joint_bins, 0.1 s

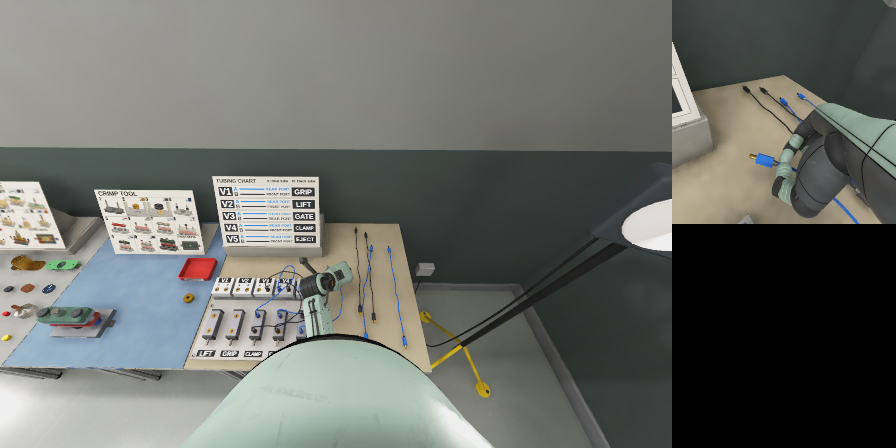R joints -11 -5 106 -31 -72 82, 571 9 54, 33 18 -93, 48 -88 0, 0, tips 22 46 129, 25 62 132, 8 54 76, -13 51 67. Torso joints 705. Base. Head 0 49. Camera 108 0 903, 66 0 -75, 0 -100 0

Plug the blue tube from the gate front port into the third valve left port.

128 128 131 129 125 126 1 129 130 126 128 127 126 128 128 128 128 128 128 128 128 128 128 128 128
